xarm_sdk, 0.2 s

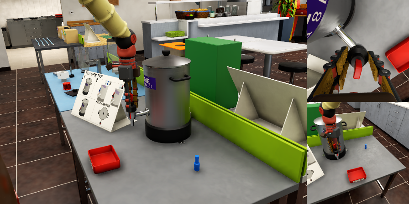R 728 224 173, 1 1 -100, -81 -58 -1, 42. Base. Camera 125 -663 583, 59 72 -35, 76 -65 -4
arm.set_servo_cartesian([728.3, 223.8, 172.6, -179.5, 0.1, -54.3])
arm.set_gripper_position(268)
base.move(0.0, 0.0, 0.0)

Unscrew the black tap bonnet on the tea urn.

arm.set_servo_cartesian([728.9, 223.7, 172.5, -179.4, -0.6, -25.2])
arm.set_gripper_position(207)
base.move(0.1, 0.2, 0.0)
